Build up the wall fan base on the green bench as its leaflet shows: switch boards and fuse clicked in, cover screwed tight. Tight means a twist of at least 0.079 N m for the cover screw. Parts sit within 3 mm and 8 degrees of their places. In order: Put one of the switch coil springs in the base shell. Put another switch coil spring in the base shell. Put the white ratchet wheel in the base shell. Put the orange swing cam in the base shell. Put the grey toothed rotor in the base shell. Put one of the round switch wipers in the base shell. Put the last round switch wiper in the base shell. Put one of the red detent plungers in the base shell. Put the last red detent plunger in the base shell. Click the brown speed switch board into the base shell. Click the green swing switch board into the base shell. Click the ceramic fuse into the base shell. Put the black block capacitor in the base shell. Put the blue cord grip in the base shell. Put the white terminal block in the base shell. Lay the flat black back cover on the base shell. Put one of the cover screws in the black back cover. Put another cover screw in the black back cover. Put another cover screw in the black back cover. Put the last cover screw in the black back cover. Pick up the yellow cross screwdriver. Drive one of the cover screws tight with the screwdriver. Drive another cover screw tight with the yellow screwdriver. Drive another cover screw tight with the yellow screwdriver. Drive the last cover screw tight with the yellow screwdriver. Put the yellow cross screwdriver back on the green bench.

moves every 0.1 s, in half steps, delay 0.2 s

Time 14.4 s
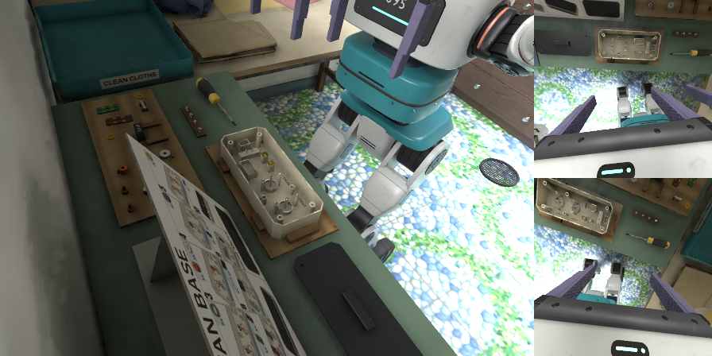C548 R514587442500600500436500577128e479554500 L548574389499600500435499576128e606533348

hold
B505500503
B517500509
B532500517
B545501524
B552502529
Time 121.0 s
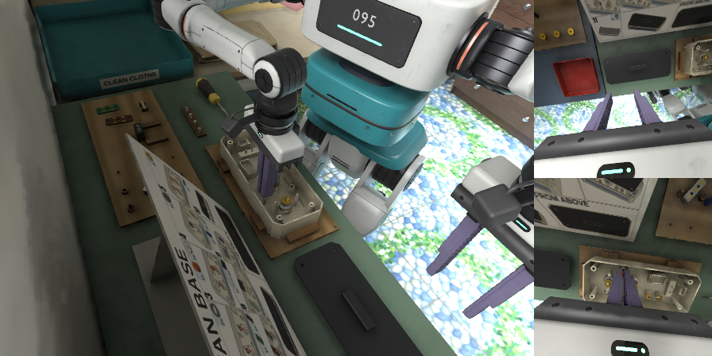C548 R513636362500600500452500588005e464571420 L570602298499600500451500587050e639555318

R500502500
R500504500
R500506503
R500500500
hold
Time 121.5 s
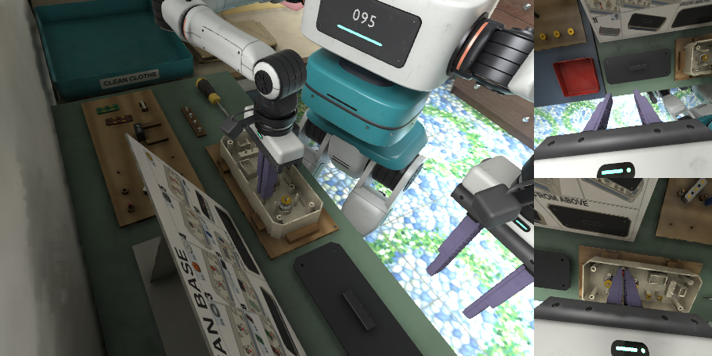C548 R513637362500600500452500588005e464571420 L570602298499600500451500587050e639555318

R500498500
hold
hold
R500500500
hold
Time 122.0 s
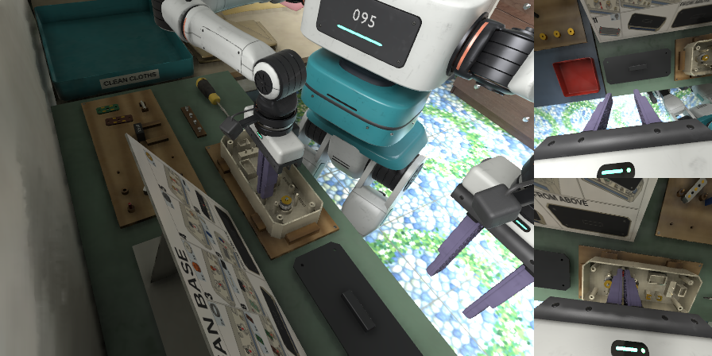C548 R513637362500600500452500588005e464571420 L570602298499600500451500587050e639555318

hold
R500498500
hold
R502500499
hold
R500502500
hold
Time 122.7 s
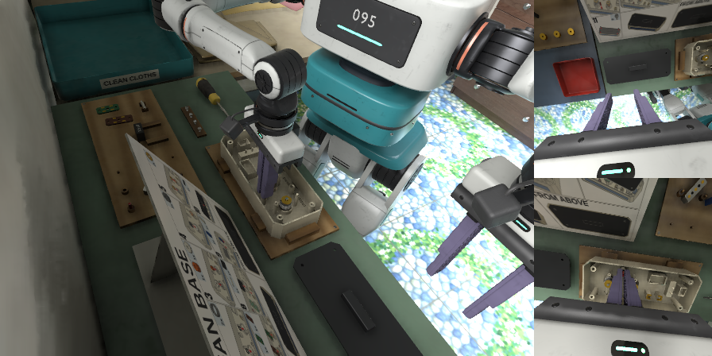C548 R513637362500600500452500588005e464571420 L570602298499600500451500587050e639555318

R500502500
R500504500
R500506500
R500506500
R500504500
R500504500
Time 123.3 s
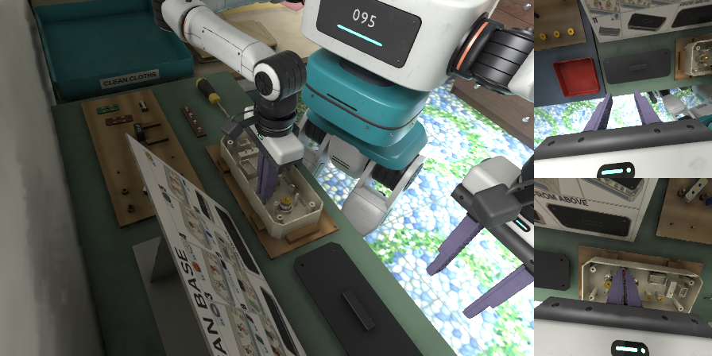C548 R513637362500600500452500588005e464572420 L570602298499600500451500587050e639555318

R498504501
R498504501
R500504500
hold
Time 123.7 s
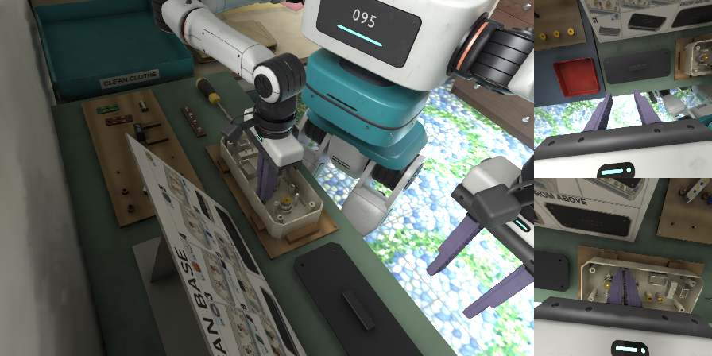C548 R513638362500600500452500588005e464572420 L570602298499600500451500587050e639555318

R500504500
hold
hold
hold
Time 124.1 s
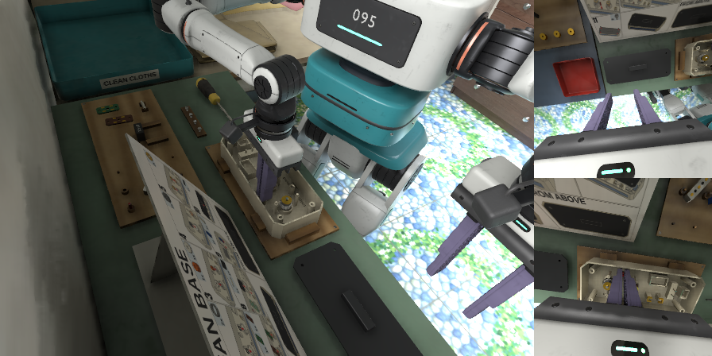C548 R513639362500600500452500588005e464573420 L570602298499600500451500587050e639555318

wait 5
R500500500500500500514
R500500500500500500506
hold
hold
hold
hold
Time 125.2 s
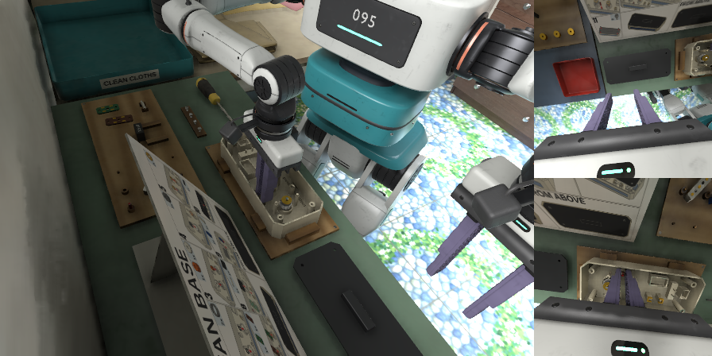C548 R513639362500600500452500588011e464573420 L570602298499600500451500587050e639555318

R502500499500500500505
hold
hold
hold
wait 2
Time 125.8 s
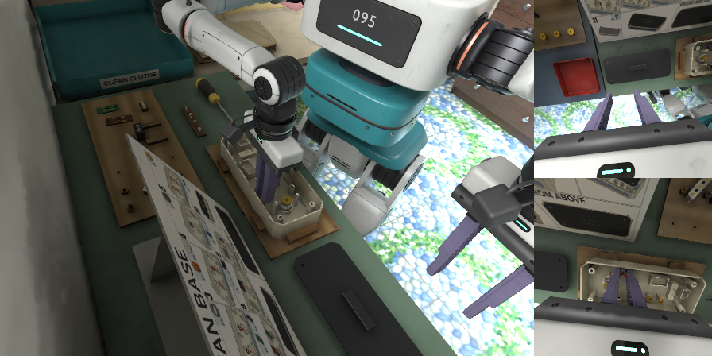C548 R513639362500600500452500588016e464573420 L570602298499600500451500587050e639555318

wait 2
R498492501
R497482500
R497470500
R491462501
R469466505
R445478509
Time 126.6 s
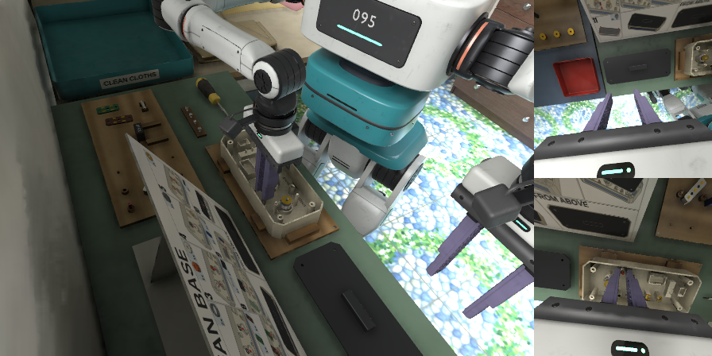C548 R513635362500600500452500588016e464571420 L570602298499600500451500587050e639555318

R426492513
R417498517500500500504
R409502520
R406502519
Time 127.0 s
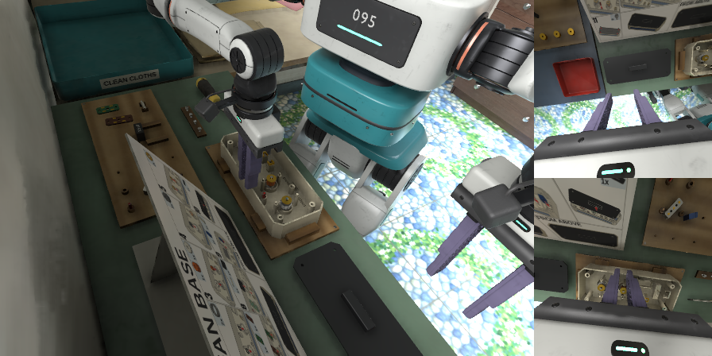C548 R500630364500600500452500588016e457568429 L570602298499600500451500587050e639555318

R404500516501502502497
R402498510
R405500491
R410502470500500500507
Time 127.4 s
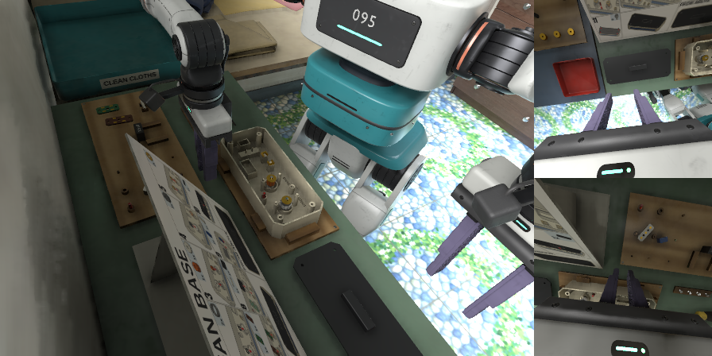C548 R481630367500600500453500588020e453569438 L570602298499600500451500587050e639555318

R418504457
R425504452
R433506454
R442510460
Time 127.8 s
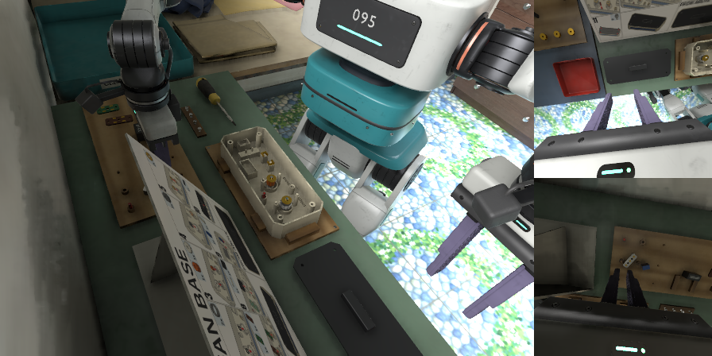C548 R461631362501600500453500588016e453569437 L570602298499600500451500587050e639555318

R462522473
R481534484
R493532490
R498520494
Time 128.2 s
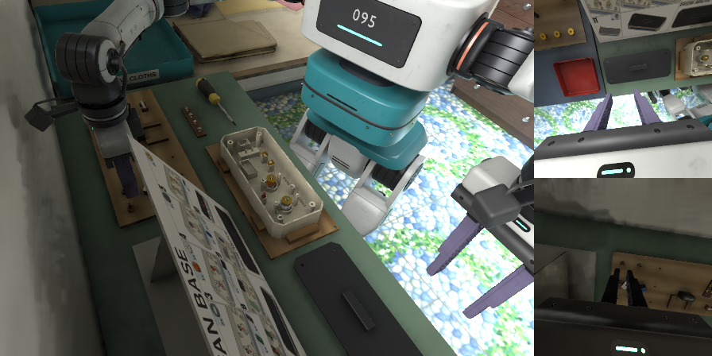C548 R449633354501600500453500588017e457570429 L570602298500600500451500587050e639555318

R500508497
R500504500
hold
hold
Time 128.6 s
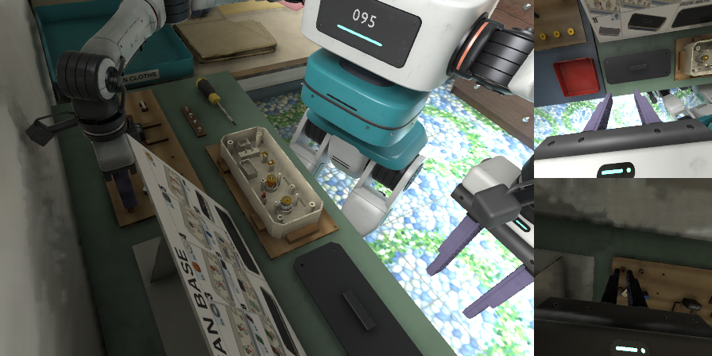C548 R448638353500600500453500588017e458572428 L570602298499600500451500587050e639555318

hold
R500504500
R500508500
R500512500
R499512498
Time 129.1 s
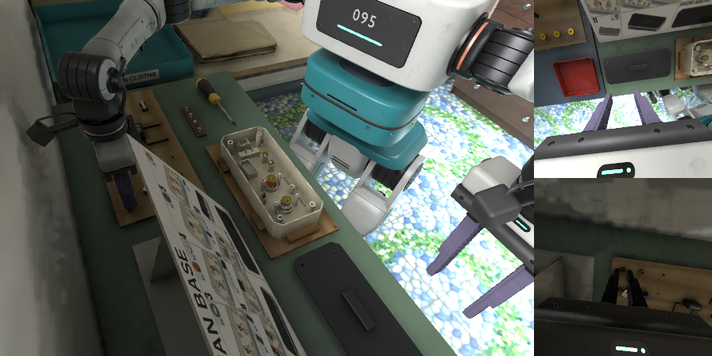C548 R448639353500600500453500588017e458572428 L570602298499600500451500587050e639555318

R499512498
R500510500
R501508502
hold
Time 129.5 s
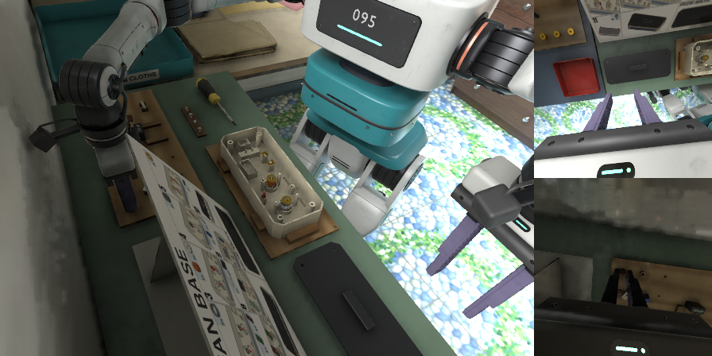C548 R448641353500600500453500588017e458573428 L570602298499600500451500587050e639555318

R500502500
R500502500
hold
R500502500
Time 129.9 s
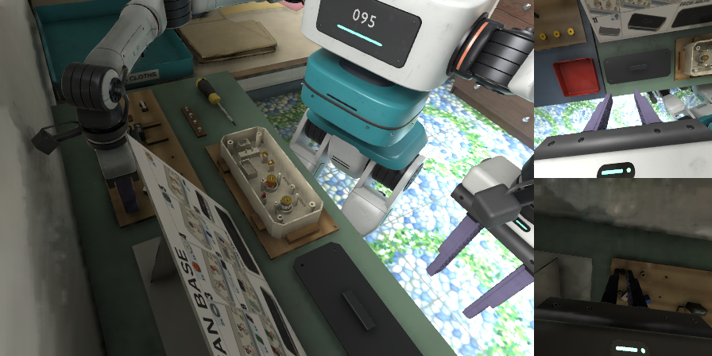C548 R448642353500600500453500588017e458574428 L570602298499600500451500587050e639555318

hold
hold
R500500500500500500483
hold
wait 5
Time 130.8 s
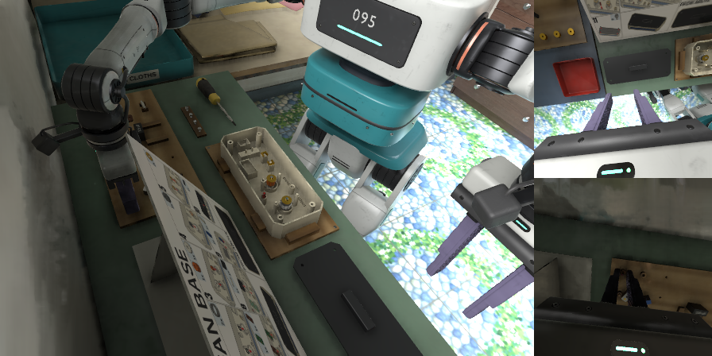C548 R448643353500600500453500588017e458574428 L570602298499600500451500587050e639555318

hold
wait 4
R500494500
R500488500
R502476499
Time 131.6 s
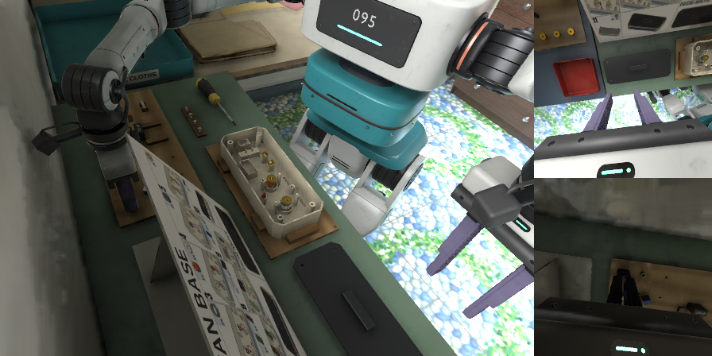C548 R448643353500600500453500588005e458574428 L570602298499600500451500587050e639555318

R500464500
R499450498
R504444502
R522450511
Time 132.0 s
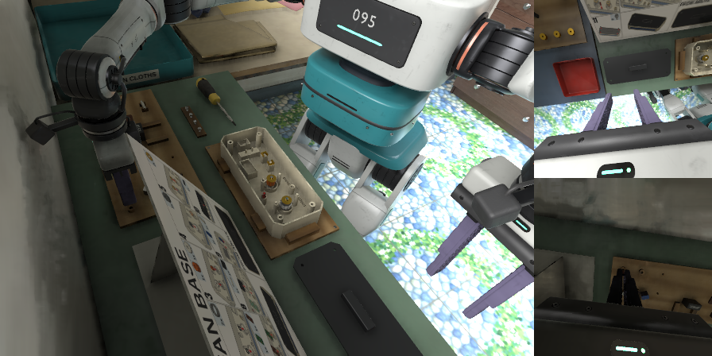C548 R448636353500600500453500588005e458572428 L570602298499600500451500587050e639555318

R543464526
R559480539
R572494547
R581502549
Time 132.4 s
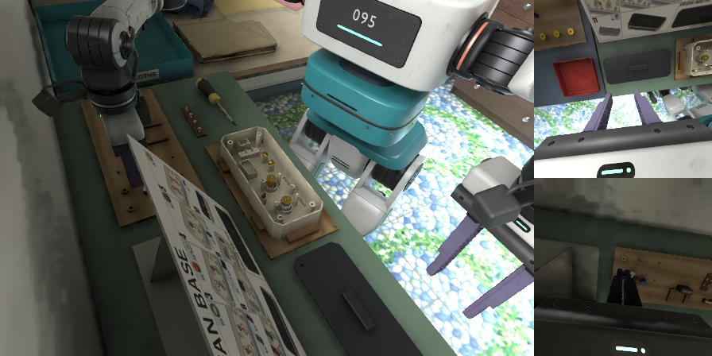C548 R456626358499600499453500588005e455567434 L570602298499600500451500587050e639555318

R587502544
R595502531
R599502516
R602504506
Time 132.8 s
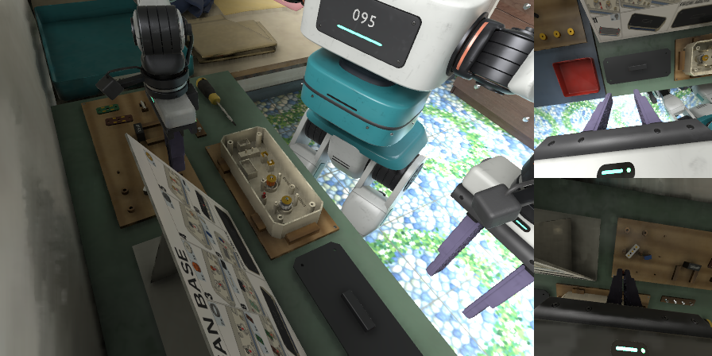C548 R472626367499600499453500588005e452567439 L570602298499600500451500587050e639555318

R601502505e517494466
R601502505
R598500504
R597500503
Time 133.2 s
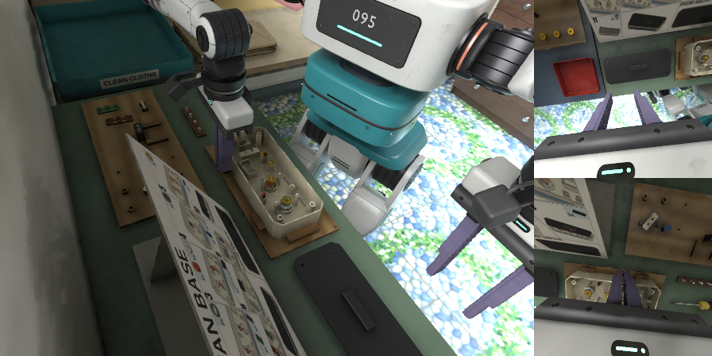C548 R495627368499600500453500588005e455567434 L570602298500600500451500587050e639555318

R593500500
R583500500
R574502502
R562512501
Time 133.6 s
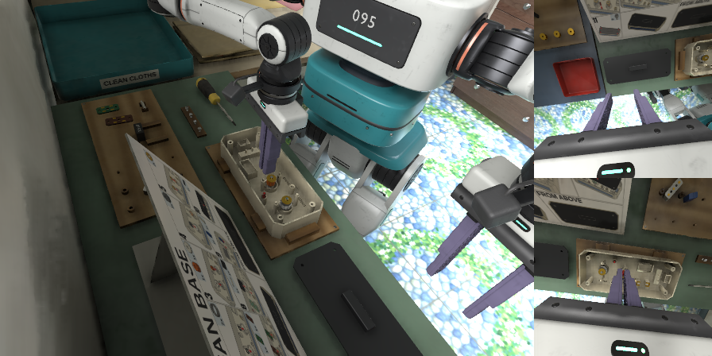C548 R518627369500600500453500588005e463566421 L570602298500600500451500587050e639555318

R546526499
R524534500
R508534501
R500528500
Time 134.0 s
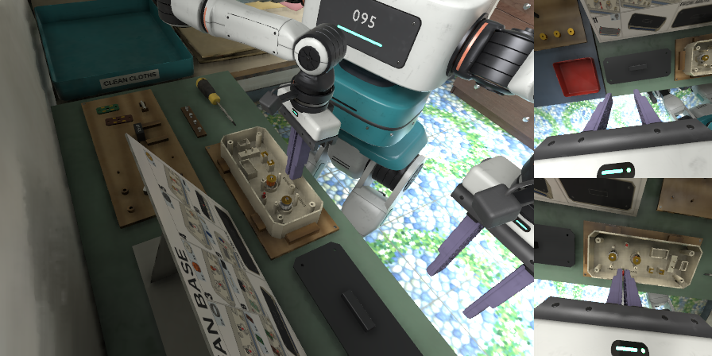C548 R528631369500600500453500588005e467567416 L570602298500600500451500587050e639555318

R499518498
hold
R500502500
hold
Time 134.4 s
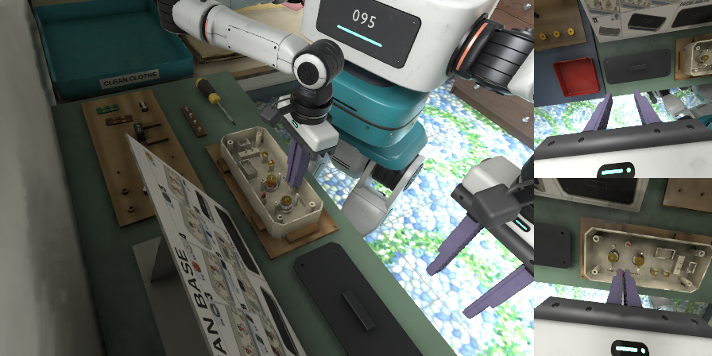C548 R528636369500600500453500588005e468570416 L570602298499600500451500587050e639555318

hold
R500502503
R499502506
R501502504
R500502503
R500502500
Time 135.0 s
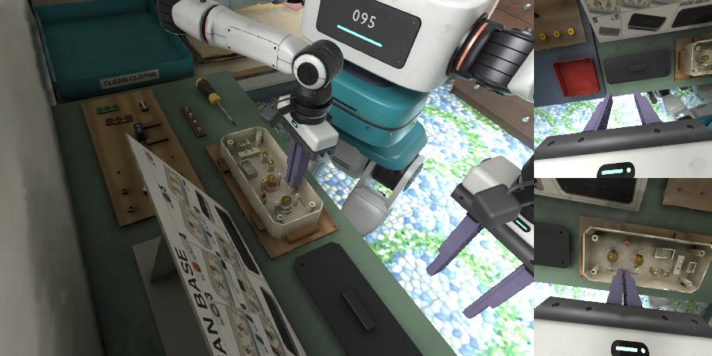C548 R528636370500600500453500588005e467571416 L570602298499600500451500587050e639555318

hold
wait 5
R498502501
hold
R500502500
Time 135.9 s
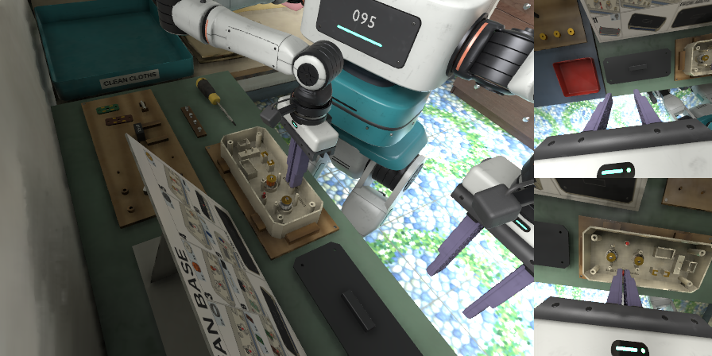C548 R528636370500600500453500588005e467571416 L570602298499600500451500587050e639555318

R499502498
hold
R499504498
R500506500
R500500500
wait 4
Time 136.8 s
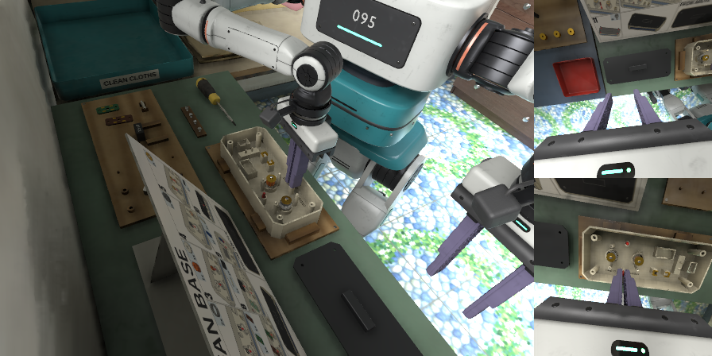C548 R528637370500600500453500588005e467571416 L570602298499600500451500587050e639555318

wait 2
R498502501
R498504501
hold
R500506500
hold
R496504501
R498500501
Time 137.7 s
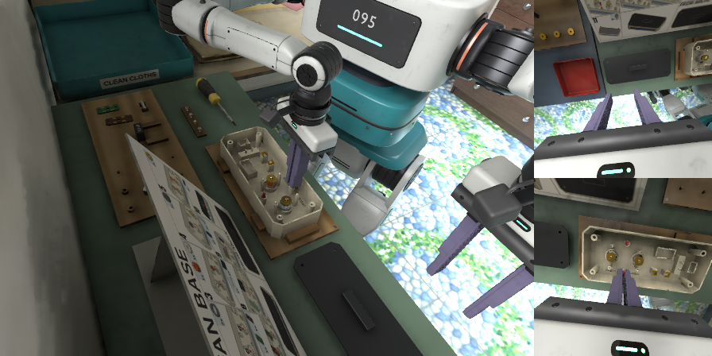C548 R528637370500600500453500588005e467571416 L570602298499600500451500587050e639555318

R501502502
hold
R500504500
R500506500
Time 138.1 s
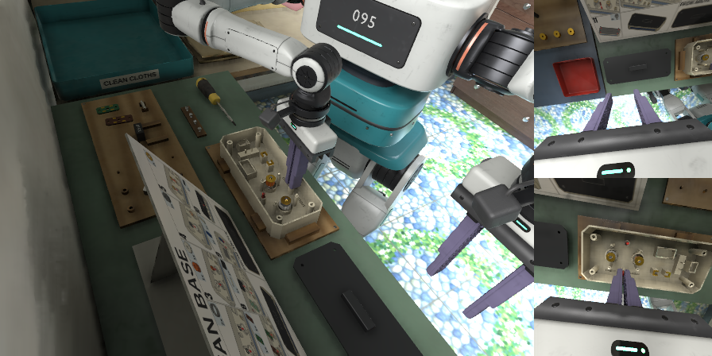C548 R528638370500600500453500588005e467572416 L570602298499600500451500587050e639555318

hold
R500504500
R500504500
R500504500
